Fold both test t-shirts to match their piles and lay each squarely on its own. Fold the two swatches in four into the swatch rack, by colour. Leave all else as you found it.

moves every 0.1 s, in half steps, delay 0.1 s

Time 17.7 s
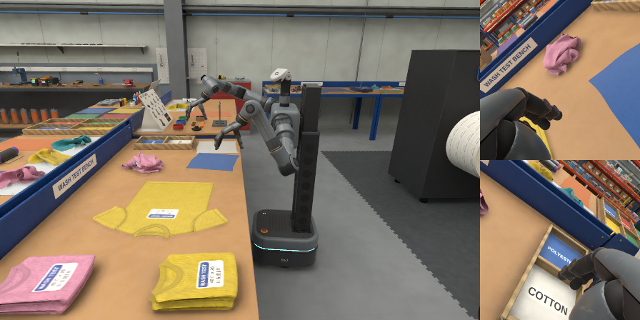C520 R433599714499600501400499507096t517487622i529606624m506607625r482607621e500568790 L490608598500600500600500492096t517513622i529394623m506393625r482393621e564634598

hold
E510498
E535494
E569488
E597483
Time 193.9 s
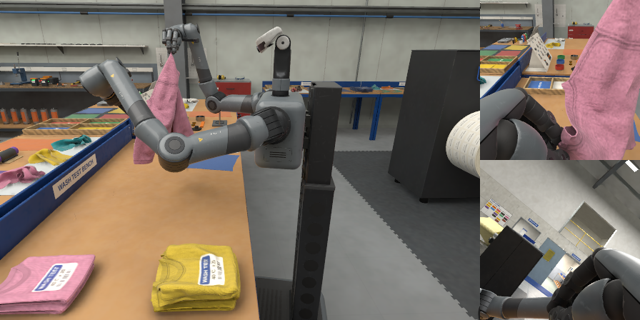C520 R435500563498574433499433426000t519548621i524555625m506550622r486543556e474558617 L410554521552580530539508408000t516454621i524443625m506449623r487451621e458566446

R500520514502516500500 L486466476498484512500
R502522512502518500500 L488464475498484514500
R502524514500520500500 L488462475498484516500
R500526516500522500500 L489462477498482514500e511476476
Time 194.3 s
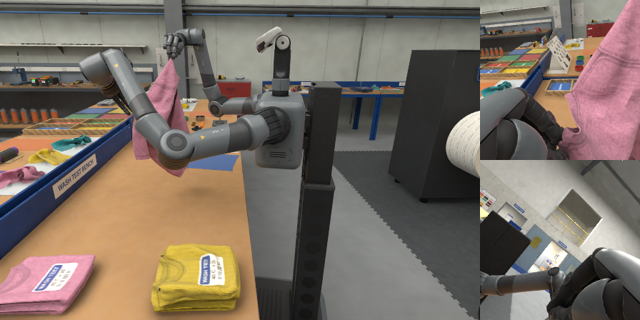C520 R435505566489575434489433426000t519548621i524555625m506550622r486543556e477564621 L407547516540585534548512413000t516454621i524443625m506449623r487451621e459562442

R500526516502520500500 L489462479498482514500
R502526516502520500500 L489462477498484514500
R501526518502520500500 L489462479498484514500
R499526518502520500500 L489464481496482517500
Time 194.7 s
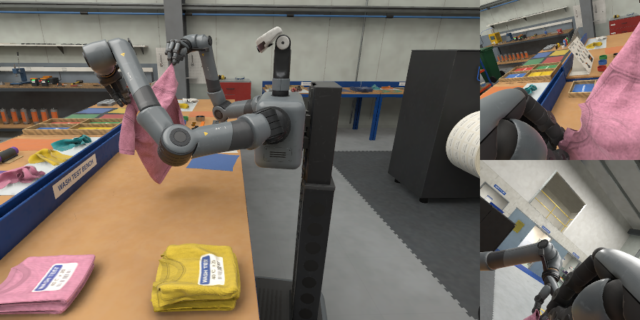C520 R435510570479575438477434428000t519547621i524555625m506550622r486543556e481571626 L403539511526589537558516420000t516454621i524443625m506449623r487451621e461558438

R501528518502520500500 L489464483496482517500
R501530518502520500500e532528526 L489462483498484514500
R500530516500520500500 L490460485498484514500
R500528516502520500500 L490462487498484514500
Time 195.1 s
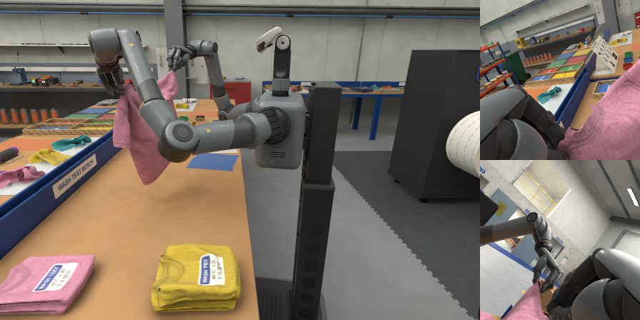C520 R434517574470576442466435432000t519547621i524555625m506550622r486543556e487577631 L401530508511592537565522427000t516454621i524443625m506449623r487451621e463554435

R500522514502516500500 L492468487498486512500
R501516510500510500500 L497476490499490508500
R501510504500506500500 L497488494499494504500
L500496498
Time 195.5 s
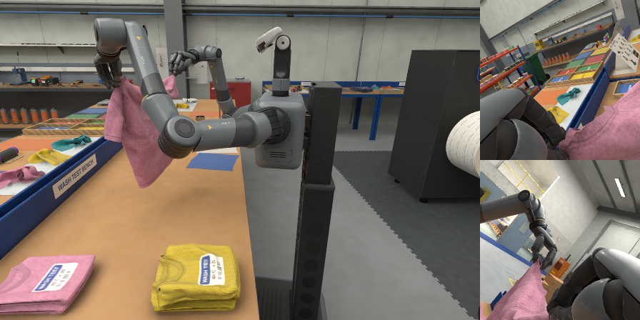C520 R434521577464576446459435436000t519547621i524555625m506550622r486543556e492581634 L399524505500593536570526433000t516453621i524443625m506449623r487451621e464551433

R498500500 L500500500
hold
hold
hold
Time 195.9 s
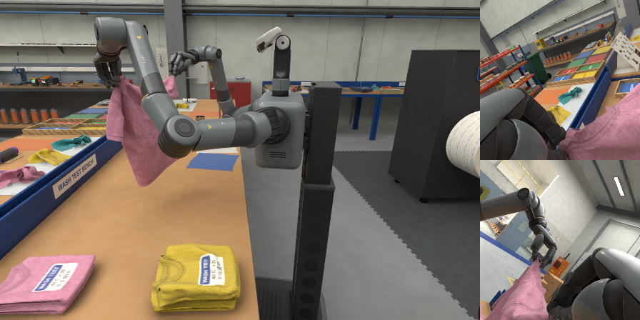C520 R434521577464576446459435436000t519547621i524555625m506550622r486543556e493582634 L399524505500593536570526434000t516453621i524443625m506449623r487451621e464551433

hold
hold
hold
hold
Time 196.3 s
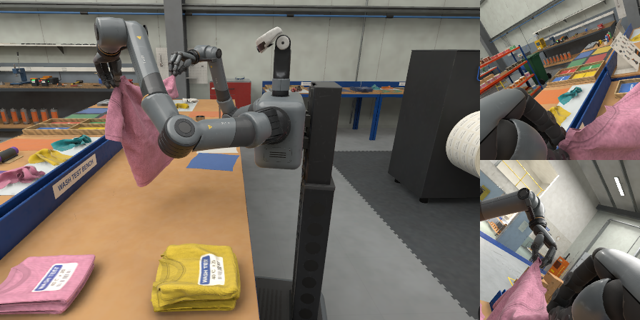C520 R434521577464576446459435436000t519547621i524555625m506550622r486543556e493582634 L399524505500593536570526433000t516453621i524443625m506449623r487451621e464551433

hold
hold
hold
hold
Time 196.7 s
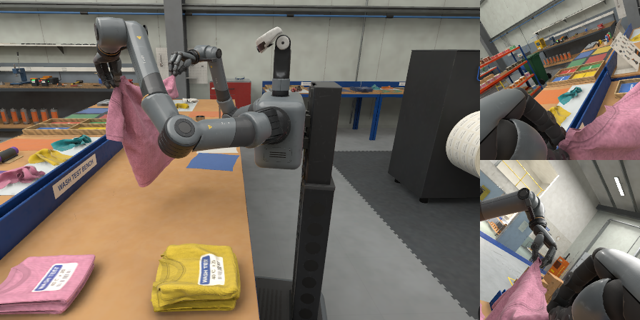C520 R434521577464576446459435436000t519547621i524555625m506550622r486543556e493582634 L399524505500593536570526433000t516453621i524443625m506449623r487451621e464551433

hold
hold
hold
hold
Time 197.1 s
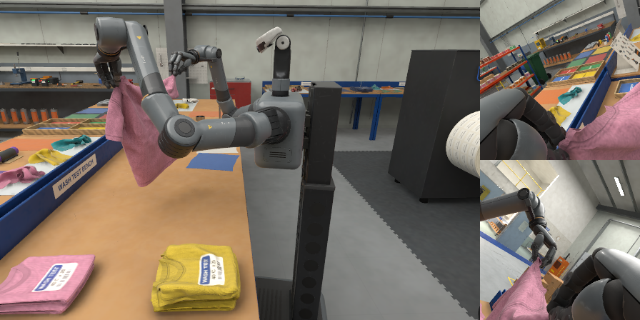C520 R434521577464576446459435436000t519547621i524555625m506550622r486543556e493582634 L399524505500593536570526433000t516453621i524443625m506449623r487451621e464551433

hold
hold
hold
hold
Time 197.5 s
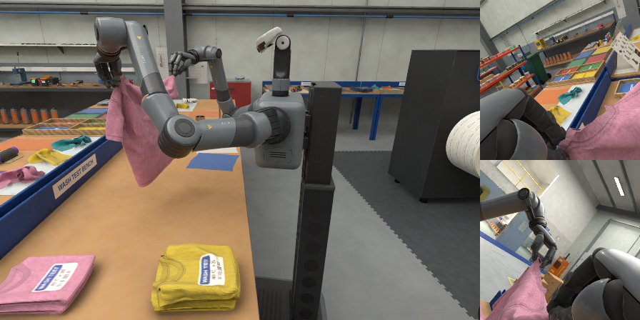C520 R434521577464576446459435436000t519547621i524555625m506550622r486543556e493582634 L399524505500593536570526433000t516453621i524443625m506449623r487451621e464551433

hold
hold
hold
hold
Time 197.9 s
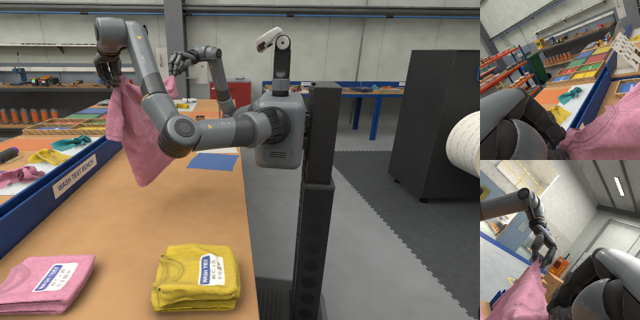C520 R434521577464576446459435436000t519547621i524555625m506550622r486543556e493582634 L399524505500593536570526433000t516453621i524443625m506449623r487451621e464551433

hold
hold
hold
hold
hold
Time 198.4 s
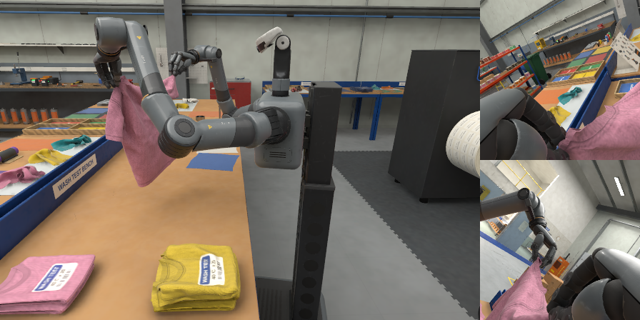C520 R434521577464576446459435436000t519547621i524555625m506550622r486543556e493582634 L399524505500593536570526433000t516453621i524443625m506449623r487451621e464551433

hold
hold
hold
R501506506502502498500 L495500509503500504500
R502512512504504497500 L489500518503498506500
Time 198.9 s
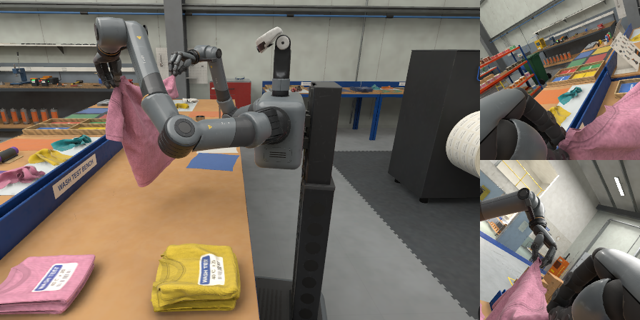C520 R434522577464576446459435436000t519547621i524555625m506550622r486543556e493582634 L399524506499593536570526434000t516453621i524443625m506449623r487451621e464551433

R501518518504504497500 L480502527503498510500
R501522522505506495500 L475500536506496511500
R502526524505506495500 L474502542506496513500
R500526524505506495500 L478502542506496513500
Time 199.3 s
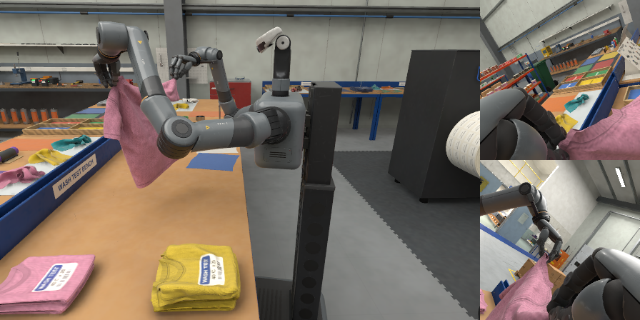C520 R434527582464580451454439435000t519547621i524555625m506550622r486543556e496583636 L393525513491591540569535436000t516453621i524443625m506449623r487451621e462553437

R499524522507508495500 L478502542506496513500
R501524520507508495500 L476502540504496514500
R503522520507506495500 L476502540506496515500
R501520520507506495500 L475502538506496515500
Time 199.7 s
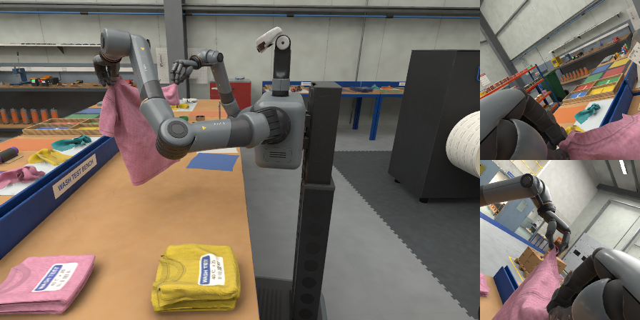C520 R434532586465583456449444435000t519547621i524555625m506550622r486543556e499584638 L388525521482589542567542439000t516453621i524443625m506449622r487451621e460554440

R501520518505506495500 L475504538506496513500
R499520518505506495500 L476502540506496513500
R499520518507508495500 L476504542506496513500
R501520518507508495500 L476504542506496513500
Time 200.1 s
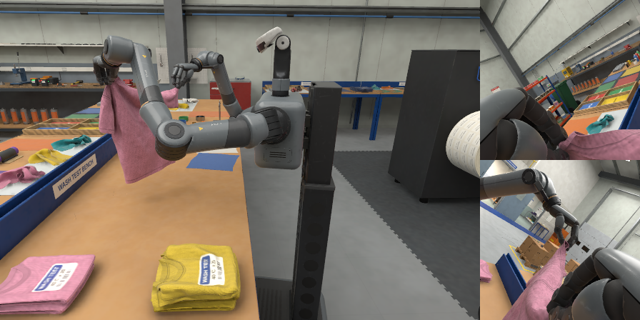C520 R434536590466586462444449435000t519547621i524555625m506550622r486543556e502585640 L382526530472585545564552443000t516453620i524443625m506449623r487451621e458556444

R501520518507506495500 L478504542506496513500
R501518518505506495500 L478502542506496513500
R500516516505506495500 L478502540506496513500
R500514516507508495500 L478502540506496513500
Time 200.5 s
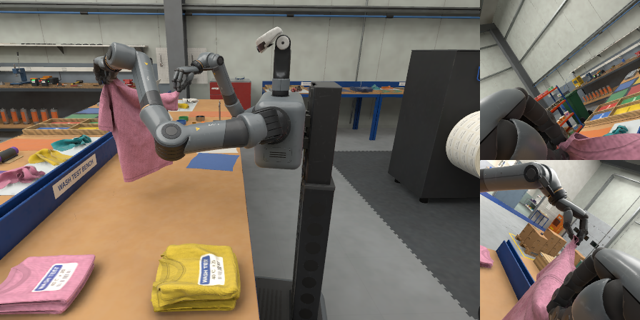C520 R434541594468589467439454436000t519547621i524555625m506550621r486543556e505586642 L377526539463580548560560447000t516453620i524443625m506449623r487451621e455559450

R498514516507508493500 L478504542504496512500
R500514516505506493500 L478504544503498510500
R498512514505506495500 L478504544503496508500
R498510514505508495500 L478504542503496508500
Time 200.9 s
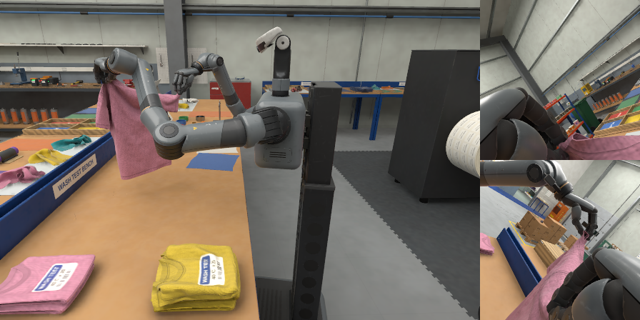C520 R434544598470592473433460437000t519547621i524555625m506550621r486543556e507585643 L372527549456575549556566450000t516453620i524443625m506449623r487451621e453560457

R498510514505508493500 L480506541503496508500
R498510514505506493500 L480506541505496507500
R496510513505506493500 L480506541503496508500
R496510513505508493500 L480506543503496508500
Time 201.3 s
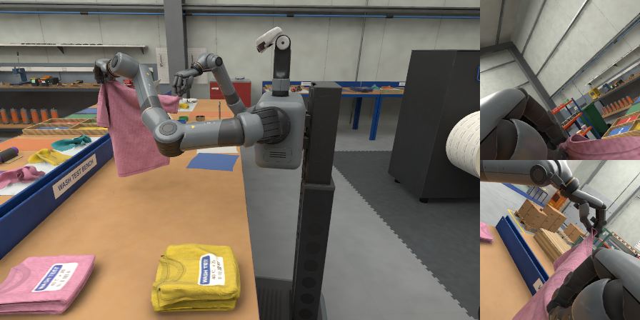C520 R433547602474594479428466440000t519547621i524555625m506550621r486543556e509583645 L366528559450571549554570453000t516453620i524443625m506449622r487451621e451561467

R496510513505508493500 L480504545503496508500
R498508512505506495500 L480504543503496508500
R498508510505506495500 L482504543503496508500
R497508509505508493500 L482506541503496506500
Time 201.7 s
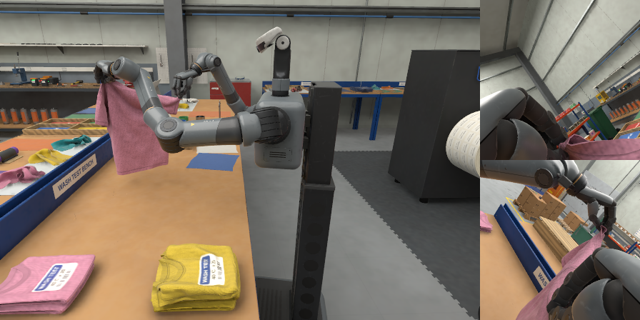C520 R432548604477596483424471442000t519547621i524555625m506550621r486543556e509582646 L362529568446568549552573456000t516453620i524443625m506449622r487451621e450561474

R497508509505508493500 L482504541503496506500
R497506509505506493500 L480504541505496507500
R497506509505506493500 L480506543505496507500
R497504509505508495500 L480504543503496508500
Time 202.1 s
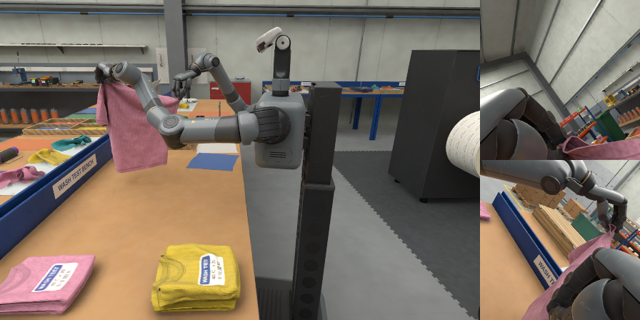C520 R432550606481597488420478445000t519547621i524555625m506550621r486543556e510580647 L358531577442564549550577459000t516453620i524443625m506449622r487451621e450561484

R499504506505506495500 L485504537501496506500
R501502504503504495500 L490502526501498504500
L496500511502498502500
hold
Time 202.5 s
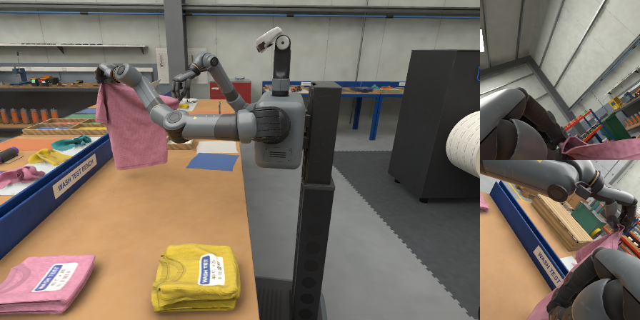C520 R431551608484598491417482448000t519547621i524555625m506549621r486543556e510578648 L354531584439562549548578461000t516453620i524443625m506449622r487451621e452559494

L500500498
hold
hold
hold
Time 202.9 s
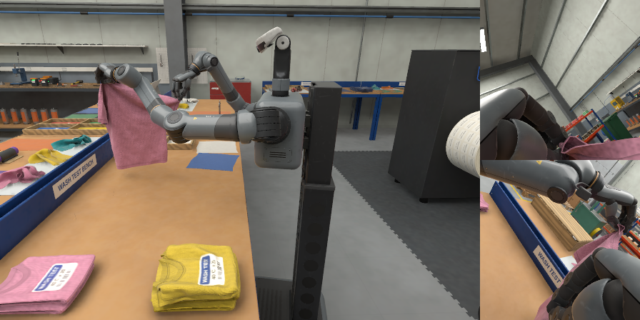C520 R431551608484598491417482448000t519547621i524555625m506549621r486543556e510578648 L354531584438562549548579462000t516453620i524443625m506449622r487451621e452559494

hold
hold
R500500500
hold
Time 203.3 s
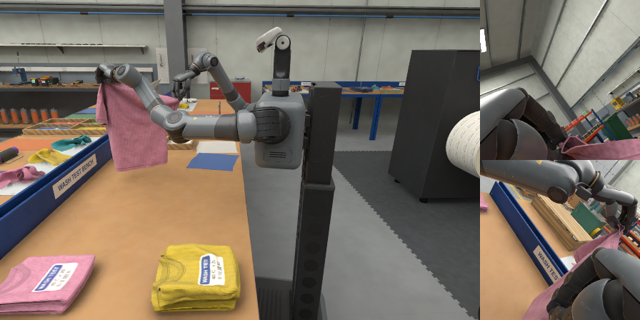C520 R431551608484598491417482448000t519547621i524555625m506549621r486543556e510578648 L354531584438562549548579462000t516453620i524443625m506449622r487451621e452559494

hold
hold
hold
hold
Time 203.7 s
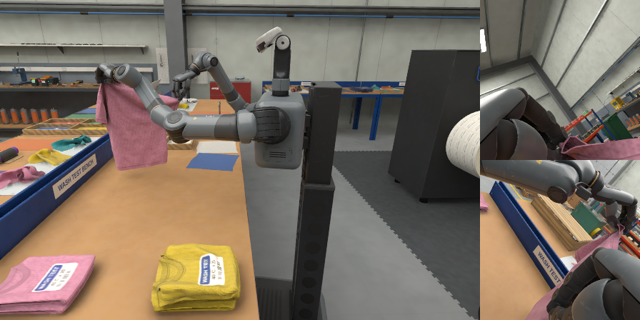C520 R431551608484598491417482448000t519547621i524555625m506549621r486543556e510578648 L354531584438562549548579462000t516453620i524443625m506449622r487451621e452559494

hold
hold
hold
hold
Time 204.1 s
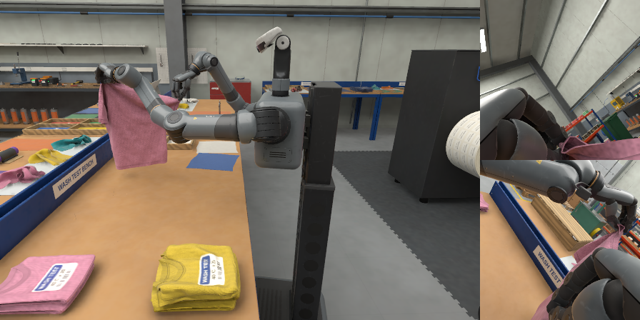C520 R431551608484598491417482448000t519547621i524555625m506549621r486543556e510578648 L354531584438562549548579462000t516453620i524443625m506449622r487451621e452559494

hold
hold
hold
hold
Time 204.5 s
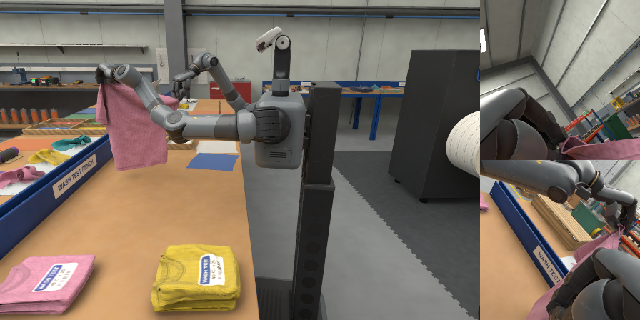C520 R431551608484598491417482448000t519547621i524555625m506549621r486543556e510578648 L354531584438562549548579462000t516453620i524443625m506449622r487451621e452559494

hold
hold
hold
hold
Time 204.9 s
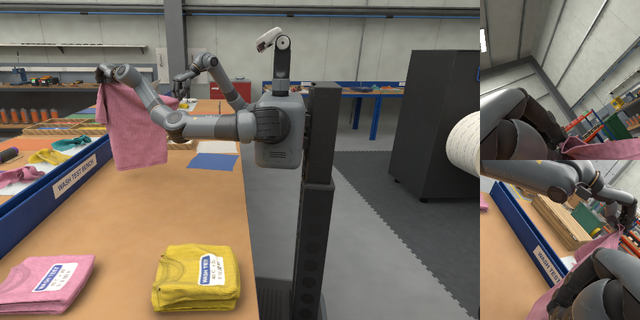C520 R431551608484598491417482448000t519547621i524555625m506549621r486543556e510578648 L354531584438562549548579462000t516453620i524443625m506449622r487451621e452559494

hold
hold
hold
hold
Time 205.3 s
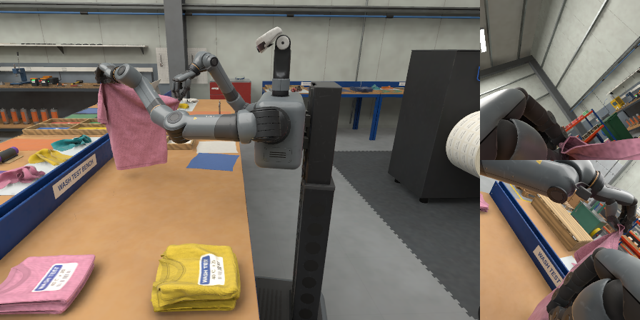C520 R431551608484598491417482448000t519547621i524555625m506549621r486543556e510578648 L354531584438562549548579462000t516453620i524443625m506449622r487451621e452559494

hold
R503510493 L503510493
R506522487 L504522487498502500500
R507536479 L505536477498504498500e495524466
R508546471502498498500 L508544471e493528456
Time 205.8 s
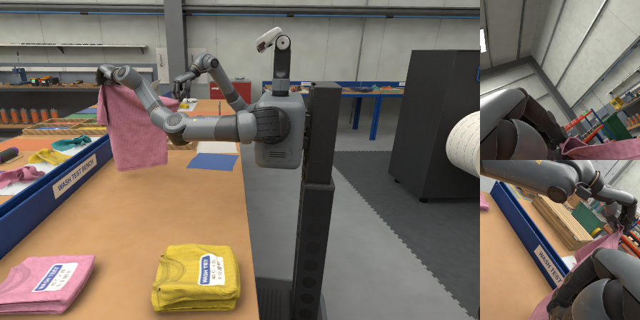C520 R432554607484598491417482448000t519547621i524555625m506549621r486543556e511579648 L355534583438562549548579461000t516453620i524443625m506450622r487451621e452562493

R509550466 L507548467499502496500e499534456
R509548468 L509548466497504496500
R511544468 L511546466497504496500
R511540464502498498500 L513542464497504496500
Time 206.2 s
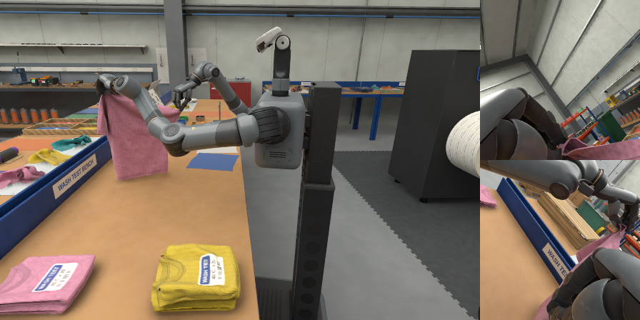C520 R433564600485599492417483447000t519547621i524555625m506549621r486543556e514585647 L357544576441564549548577459000t516453620i524443625m506450622r487451621e452569483

R512536462 L512538460495504495500
R514536457e507522491 L512536458495504493500
R512536458500500498500e504522489 L512534458495504493500
R512536458502498498500 L514534457495504495500
